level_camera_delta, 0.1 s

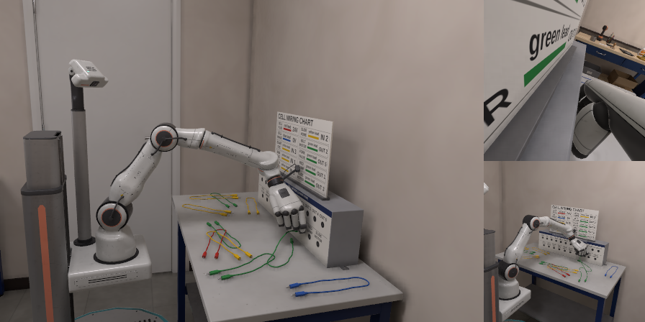R 238 523 1260, 28 96 8, 24 1 -97, 0, tips 20 53 154, 26 81 157, 9 65 89, -14 61 80, -31 59 72. Base. Camera 573, 1 20 98, 100 -4 0

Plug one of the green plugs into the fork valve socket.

R494501499500499499502t501497499i499502500m500500499r500500500l501500500 B500500500
